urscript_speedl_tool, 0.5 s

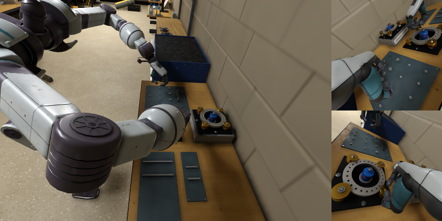R 126 702 615, 0 100 -1, 43 1 90, 6, tips 24 39 133, 26 77 136, 9 54 92. L 7 650 1003, 0 100 0, -93 0 38, 9, tips 24 -37 133, 27 -79 135, 8 -54 93. Base. Camera 1554, 6 66 75, 100 -8 0

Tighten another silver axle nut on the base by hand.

speedl(in_tool([0.003, 0.005, -0.001, 0.01, -0.01, -1.05]), a=5) # right
rq_move(241) # right
set_thumb([0.000, 0.000, 0.000]) # right
set_index([0.000, 0.000, 0.000]) # right
set_middle([0.000, 0.000, 0.000]) # right
speedl(in_tool([0.000, 0.000, 0.000, 0.00, 0.00, 0.00]), a=5) # left
rq_move(236) # left
set_thumb([0.000, 0.000, 0.000]) # left
set_index([0.000, 0.000, 0.000]) # left
set_middle([0.000, 0.000, 0.000]) # left
set_base([0.000, 0.000, 0.000])
